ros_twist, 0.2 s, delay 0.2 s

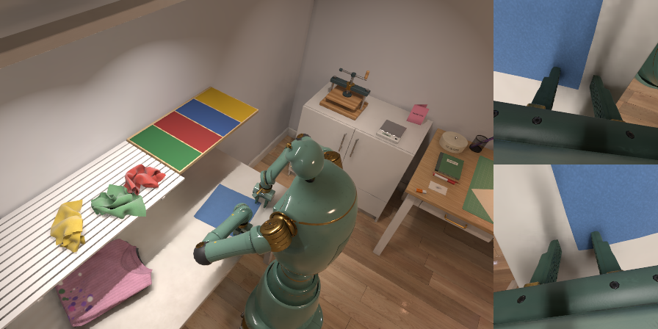R 339 -148 794, 5 5 -100, 99 11 5, 42. L 312 96 794, 6 -4 -100, -99 -11 -5, 42. Base. Camera -199 963 2302, 36 -61 -70, -82 -57 8

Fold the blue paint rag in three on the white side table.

right_twist: {linear: {x: 0.018, y: 0.005, z: 0.001}, angular: {x: 0.01, y: 0.00, z: 0.01}}
right_gripper: {position: 0.025}
left_twist: {linear: {x: 0.018, y: 0.004, z: -0.001}, angular: {x: 0.00, y: -0.02, z: 0.00}}
left_gripper: {position: 0.025}
cmd_vel: {linear: {x: 0.000, y: 0.000}, angular: {z: 0.00}}
